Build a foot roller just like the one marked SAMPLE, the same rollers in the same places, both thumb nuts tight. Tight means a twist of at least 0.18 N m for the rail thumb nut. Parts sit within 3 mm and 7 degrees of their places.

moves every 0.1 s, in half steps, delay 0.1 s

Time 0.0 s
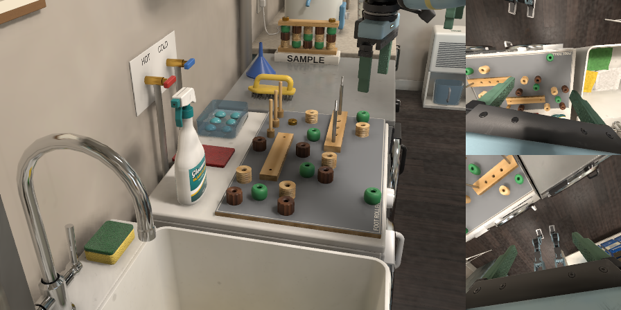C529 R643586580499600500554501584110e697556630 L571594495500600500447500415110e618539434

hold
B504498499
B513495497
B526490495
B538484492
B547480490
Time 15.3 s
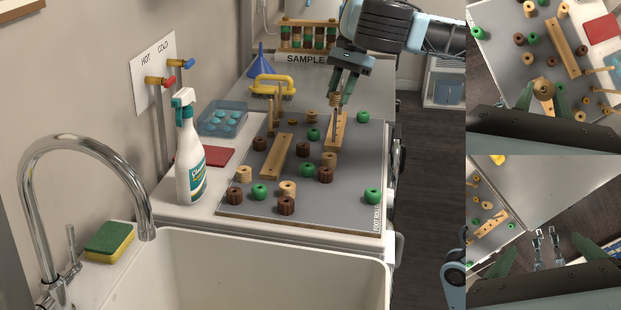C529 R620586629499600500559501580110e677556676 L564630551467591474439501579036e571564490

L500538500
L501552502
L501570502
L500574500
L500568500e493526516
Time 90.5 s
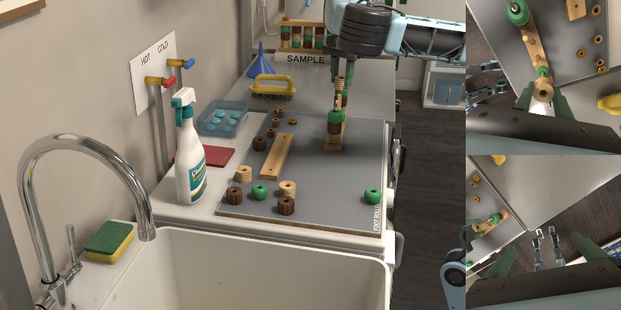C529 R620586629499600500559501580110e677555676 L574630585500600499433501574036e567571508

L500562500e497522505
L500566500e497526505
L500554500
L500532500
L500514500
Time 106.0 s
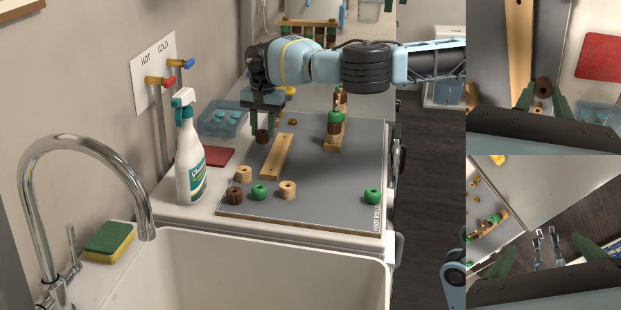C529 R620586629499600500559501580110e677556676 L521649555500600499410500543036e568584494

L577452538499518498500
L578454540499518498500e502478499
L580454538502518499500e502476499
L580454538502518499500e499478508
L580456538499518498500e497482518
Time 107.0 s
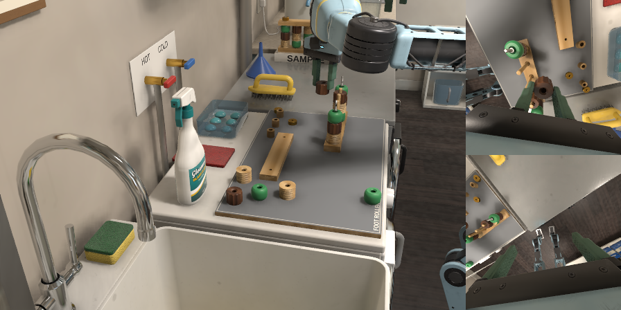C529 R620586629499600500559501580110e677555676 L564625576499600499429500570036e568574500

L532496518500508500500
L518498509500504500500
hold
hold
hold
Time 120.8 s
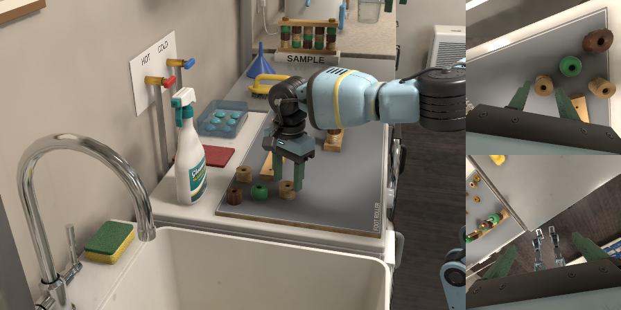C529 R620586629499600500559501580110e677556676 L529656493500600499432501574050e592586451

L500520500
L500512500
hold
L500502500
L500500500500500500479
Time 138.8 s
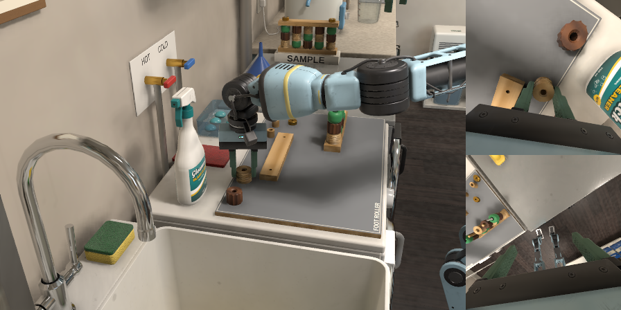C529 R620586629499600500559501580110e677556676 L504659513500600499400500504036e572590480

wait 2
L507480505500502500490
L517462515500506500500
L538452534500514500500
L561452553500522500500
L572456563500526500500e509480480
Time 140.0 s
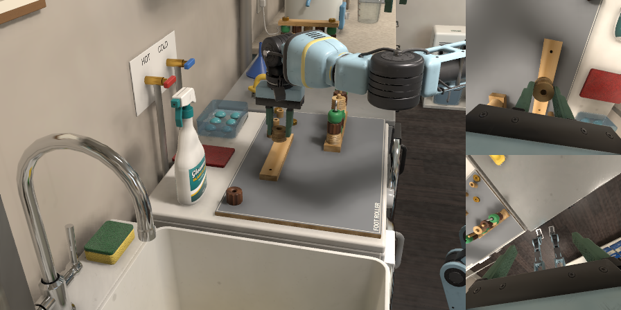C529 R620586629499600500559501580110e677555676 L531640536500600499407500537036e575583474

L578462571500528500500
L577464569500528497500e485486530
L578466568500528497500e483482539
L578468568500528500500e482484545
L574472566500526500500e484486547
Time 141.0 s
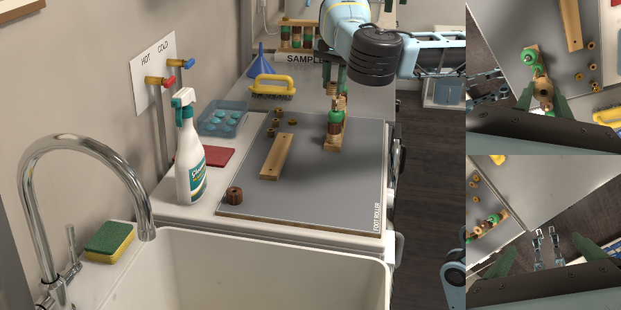C529 R620586629499600500559501580110e677555676 L567626568500600499432500574036e569578491

hold
hold
L505504483
L506510469
L506518472
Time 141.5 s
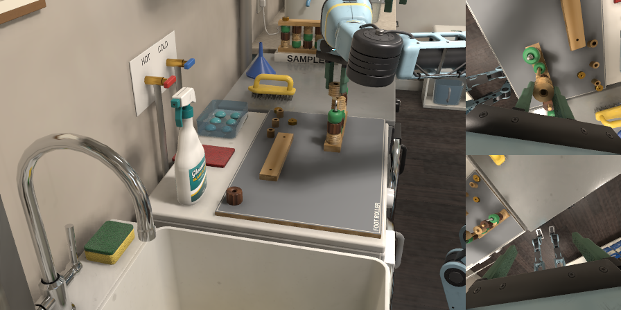C529 R620586629499600500559501580110e677555676 L568627565500600500432500574036e570579488

L503524485
L501536494
L500548500
L500560500
L500566500
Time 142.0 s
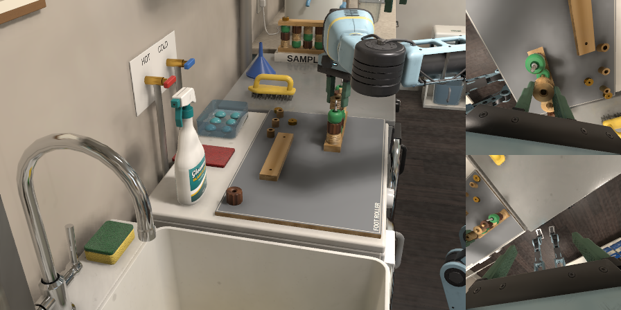C529 R620586629499600500559501580110e677555676 L568638563500600499432501574036e570584486

L500554500e500514503
L500534500
L500514500
hold
hold
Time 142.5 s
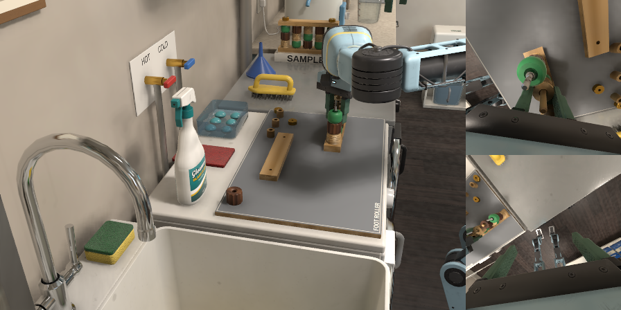C529 R620586629499600500559501580110e677555676 L568647563500600500432500574036e570586486

L500500500500500500514
hold
hold
hold
L500496500
L500478500
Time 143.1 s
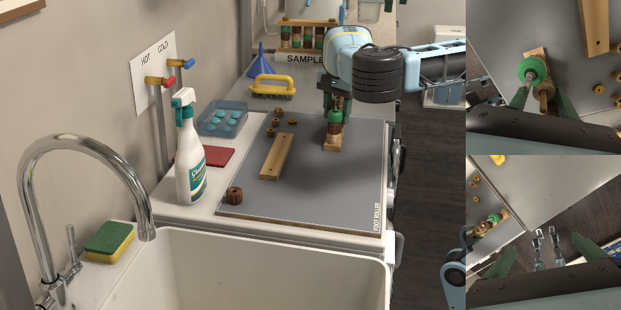C529 R620586629499600500559501580110e677555676 L568647563500600500432500574050e570586486

L499454498
L496426495498500501500
L494406492
L482404481497500503500
L468418467495500504500e507468484
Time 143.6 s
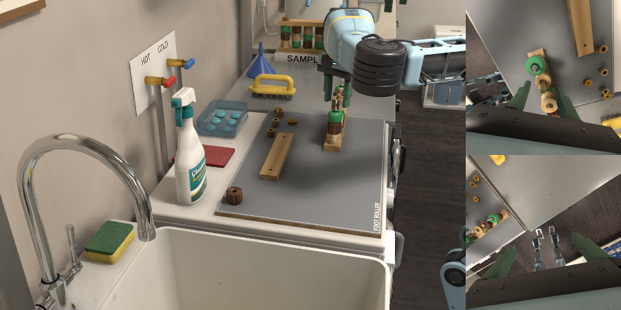C529 R620586629499600500559501580110e677555676 L567628561499600499432500574050e571579484

L449450446494498505500e513478469
L435484432492498506500e517496458
L427512425492498509500e519508456
L427532423490496510500e520514455
L428540424490496510500
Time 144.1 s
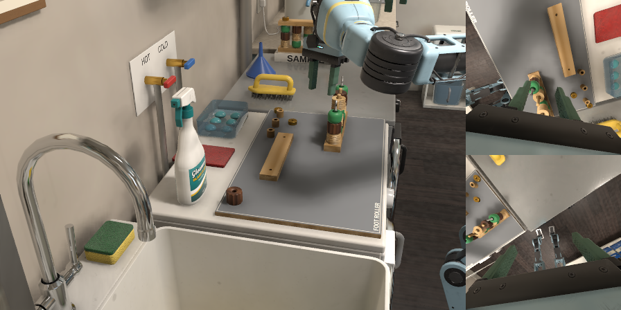C529 R620586629499600500559501580110e677556676 L550622544493599492431501572050e575578474

L427538425490498510500
L428540424492498509500
L428540424492498509500
L428538424490498510500
L427538425490496510500
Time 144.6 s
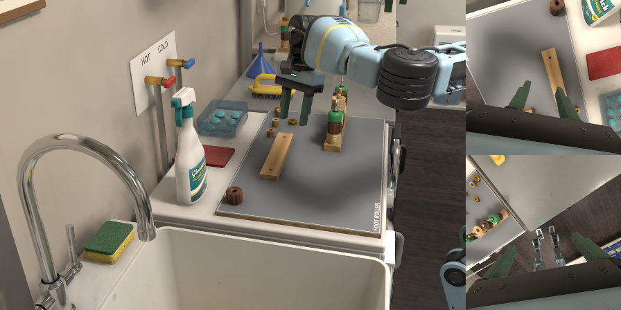C529 R620586629499600500559501580110e677555676 L530633523485598484429501571050e580582466

L428538427490496510500
L428538424490498510500e502504496
L428538424492498509500e500502500
L427536425490498510500
L432536432490498510500
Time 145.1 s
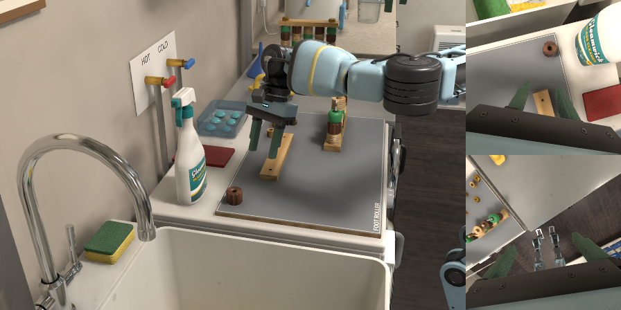C529 R620586629499600500559501580110e677555676 L510643502478594475427501568050e580584465

L438534439492498509500
L452524454495498507500
L472514471497500505500
L486506489
L495502497
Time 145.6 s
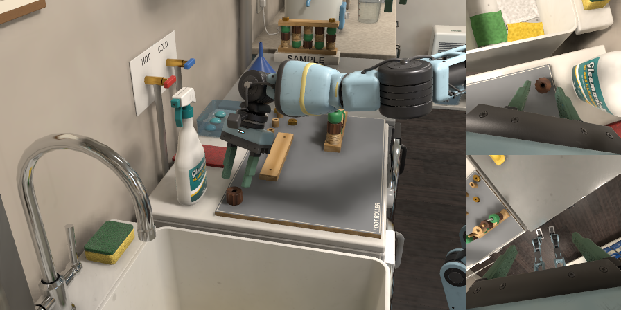C529 R620586629499600500559501580110e677555676 L498650489473591469426501568050e579587467

hold
hold
L500518500
L500536500
L498540501
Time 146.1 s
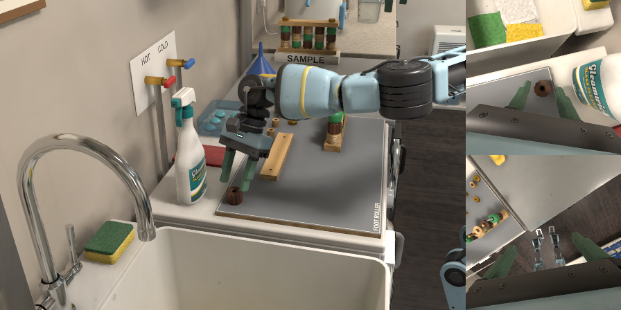C529 R620586629499600500559501580110e677555676 L498654489472591469426501568050e578588468

L498534501
L501524502
L501514502
L500504500
hold
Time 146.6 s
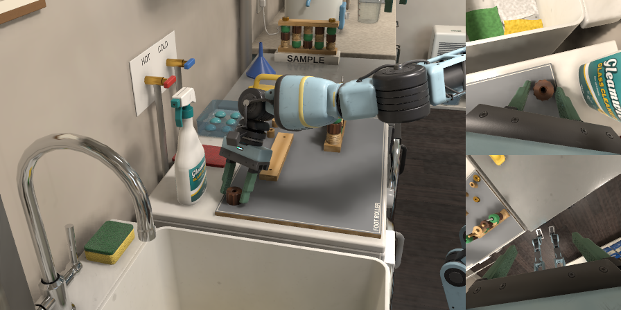C529 R620586629499600500559501580110e677555676 L497659489472591469426500568050e578589469

L500500500500500500478
hold
L500500500
hold
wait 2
L505480506500498500500
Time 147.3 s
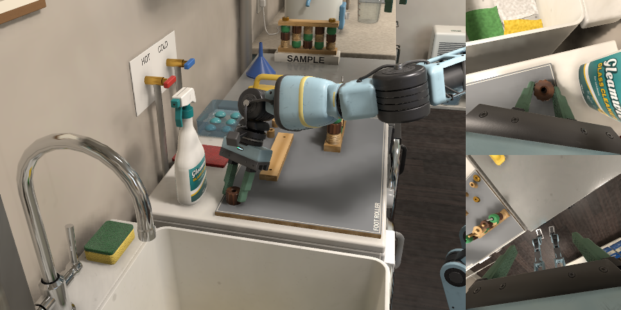C529 R620586629499600500559501580110e677555676 L497659489472591469426500568036e578589469

L514460514
L535452536502494499500e506478488
L557452557502490499500
L567454567499490498500
L571458571499490498500
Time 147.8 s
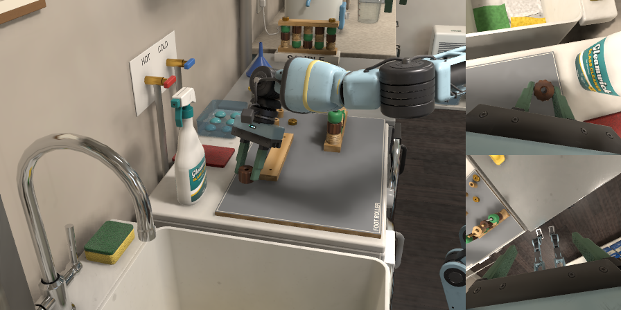C529 R620586629499600500559501580110e677556676 L509647500474591468422500563036e579585466

L573462575499488498500
L572462573500488500500
L573460575502488499500
L573462572500488497500e483484529
L572462573499488498500
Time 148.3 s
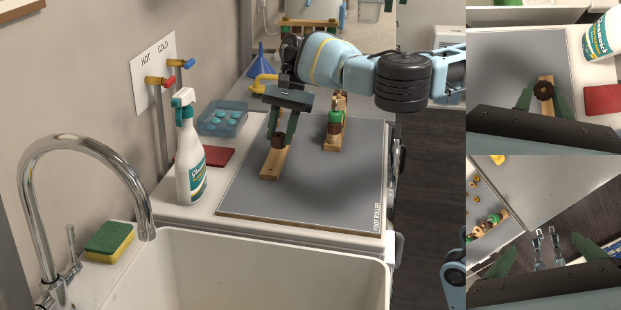C529 R620586629499600500559501580110e676556676 L529636520478591465416500554036e577583471

L572460573499490498500
L572462573502490499500
L573462575502488499500e479476550
L574464576500488497500e479454563
L573466577499488498500e481444569
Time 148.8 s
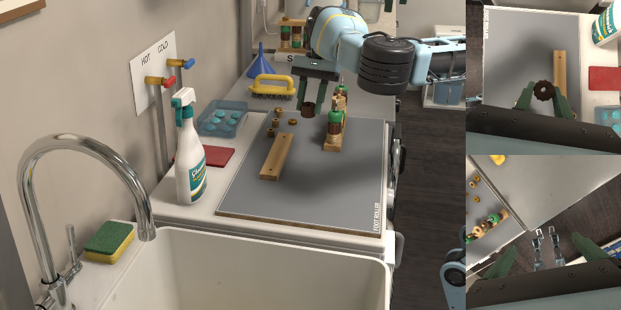C529 R620586629499600500559501580110e677555676 L549625540481591463411500545036e571576484

L568478568499490498500e488446564
L561486559502492499500e492450560
L545494546502492499500e496460549
Re499500498 L530504530e499472534
L514502517e502478519
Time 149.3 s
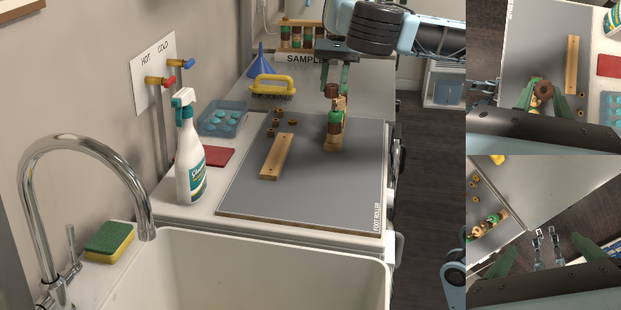C529 R620586629499600500559501580110e677555676 L563622555484591462408500539036e570564499

L505504503500498500500e500498503
hold
hold
L509502514e501486514
L516508526e502476532
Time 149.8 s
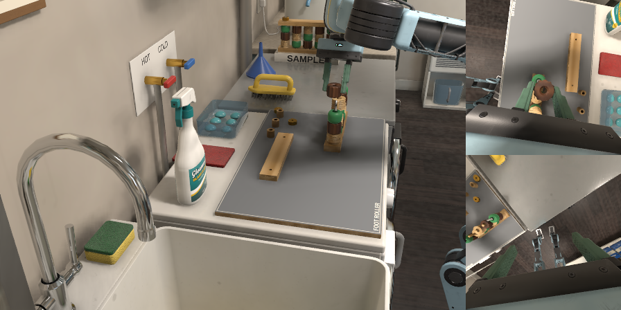C529 R620586629499600500559501580110e677555676 L564623556484591462407500538036e570562500

L518512532e500484536
L518516529e498496532
L511522517
L503528507
L500530500
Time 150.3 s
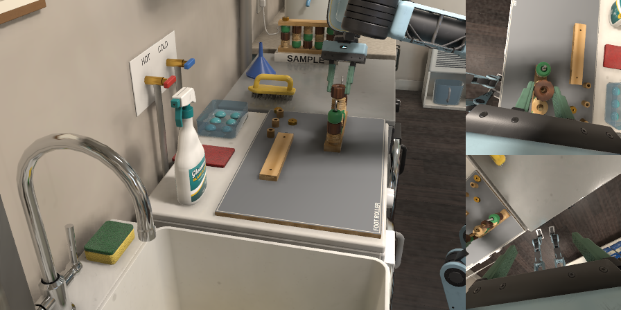C529 R620586629499600500559501580110e677555676 L568628562484591461407500538036e569562508

L500526500
L500534500
L500544500
L500536500
L500524500
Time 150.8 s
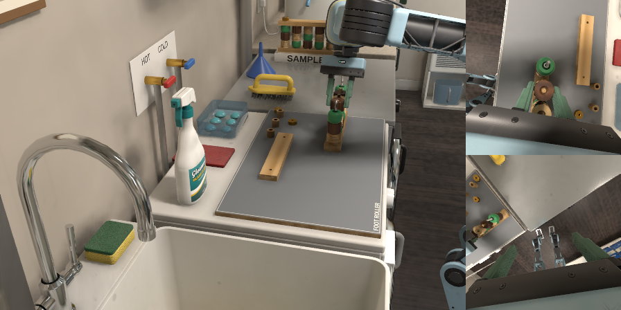C529 R620586629499600500559501580110e677555676 L568638562484591461407500538036e568566509

L500512500
L500504500
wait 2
L500500500500502500514
L500500500500502500513
L500500500500500500500
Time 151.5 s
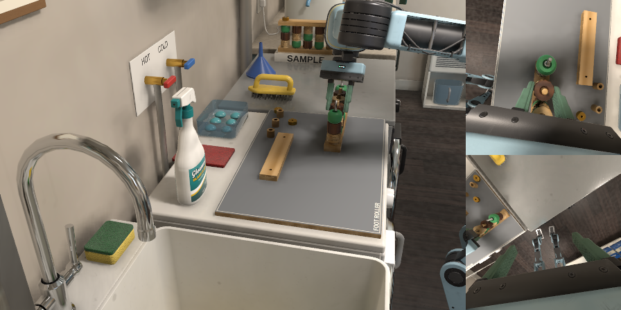C529 R620586629499600500559501580110e677555676 L568639562484591462408500539046e568567509

hold
L500488500
L500466500
L496450498
Re499500498 L493446495503500500500e508472481
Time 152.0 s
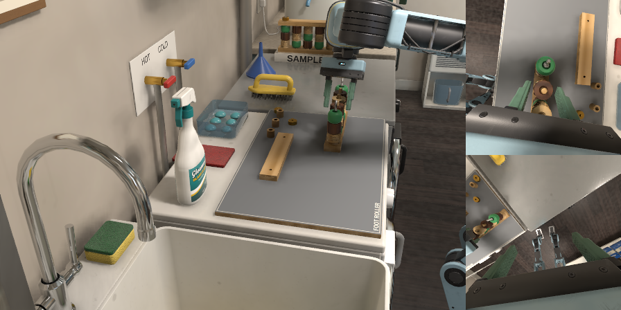C529 R620586629499600500559501580110e677555676 L568635562484591462408500538049e568565508

L479452486507498497500e508480465
L457462476511496494500e507494448
L440474467516494495508e510500436
L429488460519494492500
L423510459521494491500
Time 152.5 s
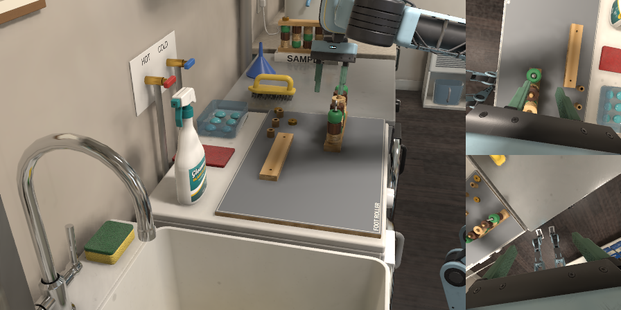C529 R620586629499600500559501580110e677555676 L557624556489595471406500535057e571563493

L422536458521494494500
L426562459519494495500
L431574463519494495500
L435578465519494495500e506532472
L440576467517494496500
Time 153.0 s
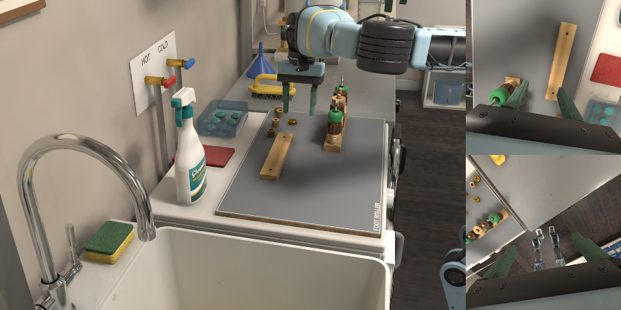C529 R620586629499600500559501580110e677555676 L538636546497599488405501530057e572572482

L450562473514496499500
L466546481509496498500
L481522492506498501500
L493510498503500500500
hold
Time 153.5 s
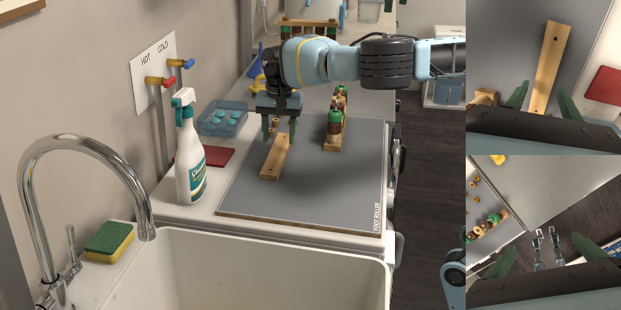C529 R620586629499600500559501580110e677555676 L526650539500600499404500527057e573578480

hold
L500520500
L501540502
L501544502
L498536501
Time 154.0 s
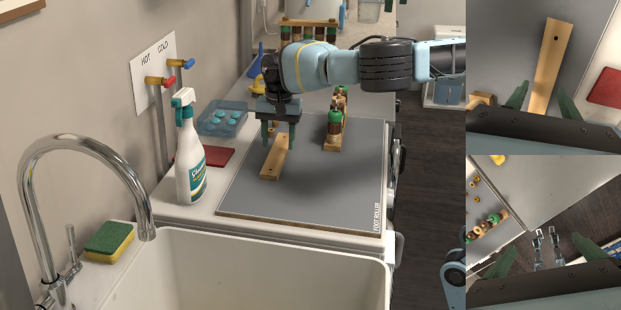C529 R620586629499600500559501580110e677555676 L527656539500600499404500527057e572581481

L500526500
L500514500
hold
hold
L500500500500500500479
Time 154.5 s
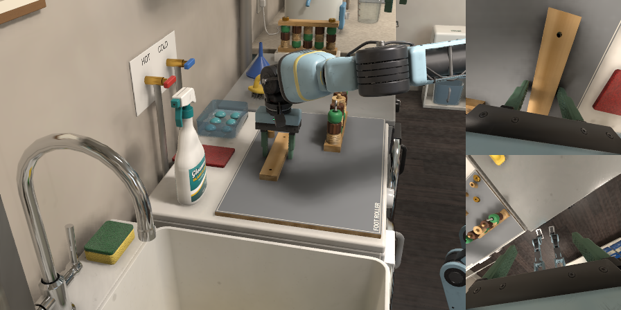C529 R620586629499600500559501580110e677555676 L527661539500600499404500527057e572582482

hold
hold
hold
hold
hold
L505480503500500500490
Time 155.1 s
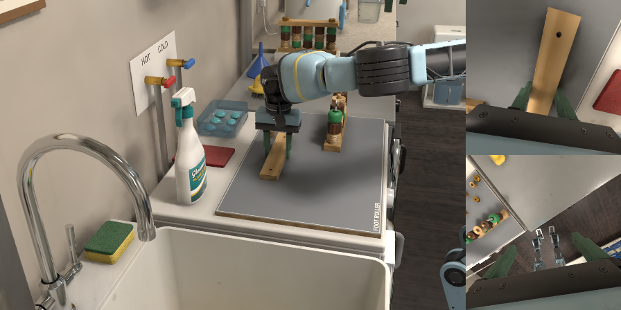C529 R620586629499600500559501580110e677555676 L527661539500600499404500527044e572582482

L512460511
L528442529e502472499
L548436546
L558434559
L562440561
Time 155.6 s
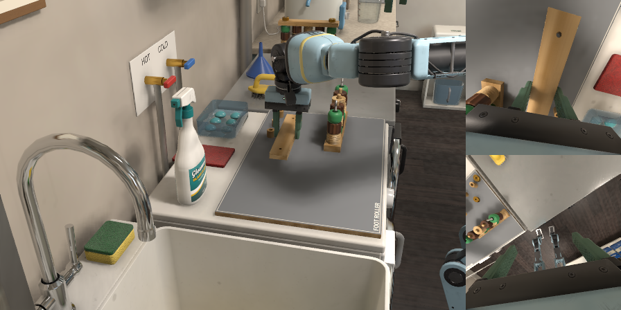C529 R620586629499600500559501580110e677555676 L536646549500600499404500527044e572576482

L565444561
L563444562e494466531
L564444564
L564446564
L561454559
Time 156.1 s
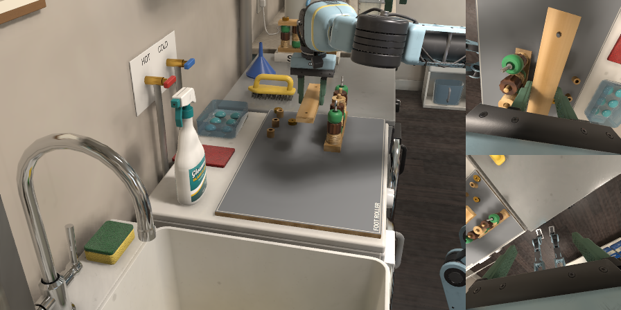C529 R620586629499600500559501580110e677555675 L552632564499600499404500527044e570570489

L556458553500498500500
L543468540
L527480527
L513490513
Le501494502
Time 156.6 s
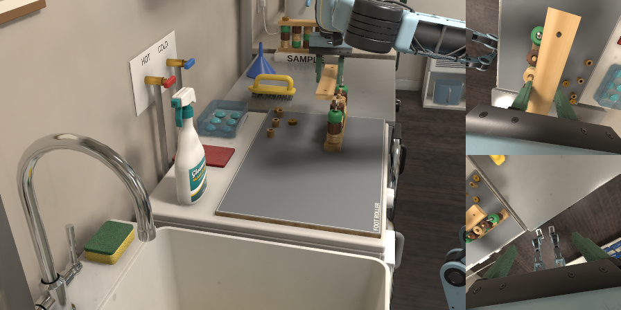C529 R620586629499600500559501580110e677555676 L564623576499600499403499526044e569565499

hold
hold
L519504495
L534508491499502498500
L534510491
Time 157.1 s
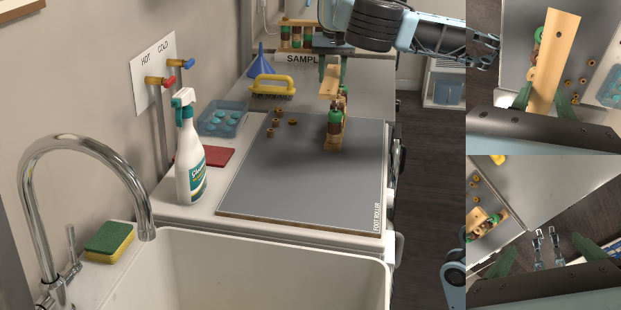C529 R620586629499600500559501580110e677555676 L567624575499600499403500526044e569564498

L525514493
L513520497
L504524499e498506501
L500524500e498504501
L500522500e499504498
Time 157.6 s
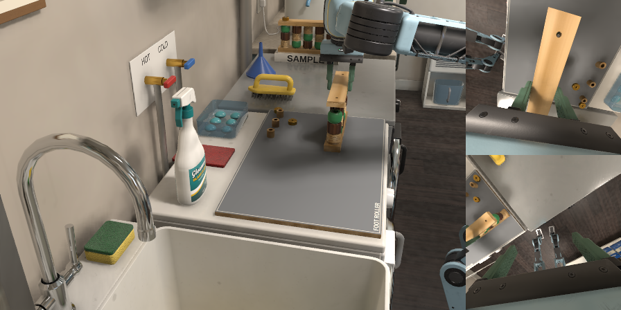C529 R620586629499600500559501580110e677555676 L571630574500600499404500527044e569566497

L500520500
L498514501
L500508500
hold
L500500500
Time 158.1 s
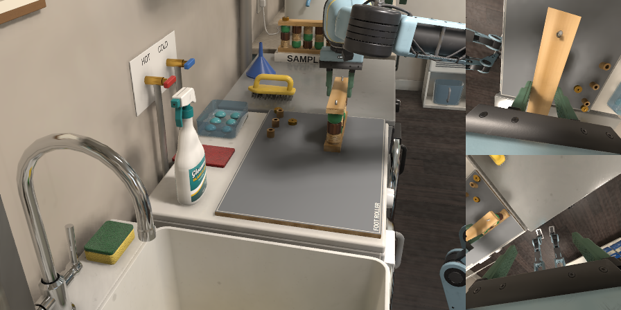C529 R620586629499600500559501580110e677555676 L571633574500600499404500527044e569567498

hold
L500500500500500500515
L500500500500500500513
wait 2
L500496500
L498480501500498500500
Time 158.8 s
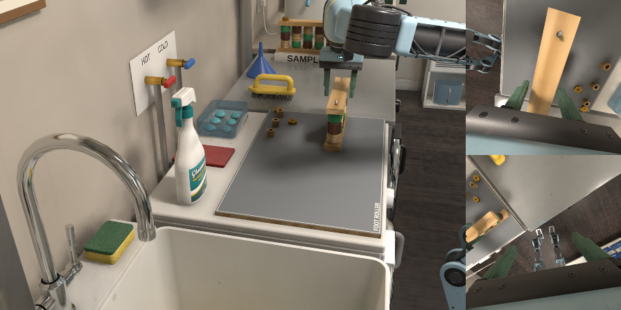C529 R620586629499600500559501580110e677555676 L571633574500600499404500527057e569567498

L493462503501490502500
L480456511501470502500
L468460518500448500500
L459478523499436498500e500484526
L458498524500432500481e500486528
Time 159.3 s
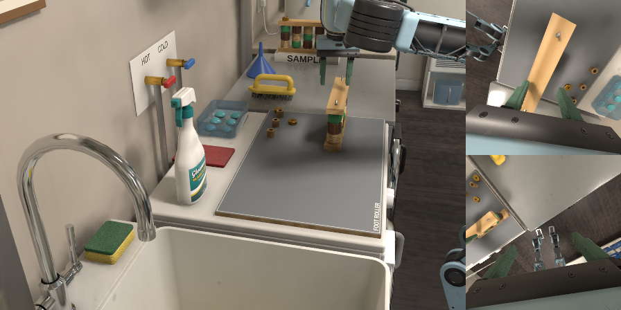C529 R620586629499600500559501580110e677555676 L566624577500600499400500498057e569563501

L456512525500432500500
L458520524500432500500
L458530524500430500500
L458540524501430502500
L456554525501432502500e495518538
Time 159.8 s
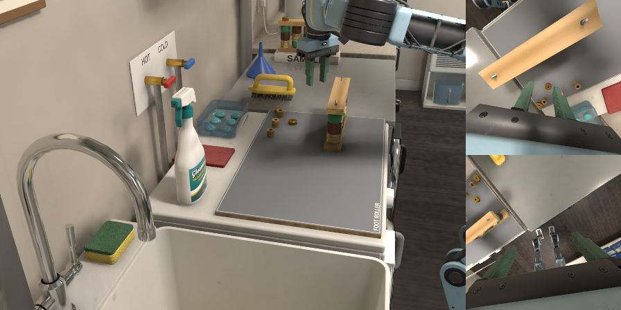C529 R620586629499600500559501580110e677555676 L554629584500600499423500437038e568565509

L456564525500432500500e496522539
L459572523500434500500e496530539
L464572522501440502500
L471558515501454502500
L482538509501472502500
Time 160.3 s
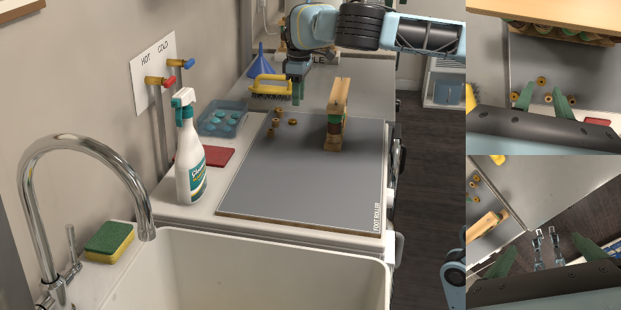C529 R620586629499600500559501580110e677555676 L544645589500600499469499405038e567572519

L491518505501486502500
hold
hold
L501520502
L501540502
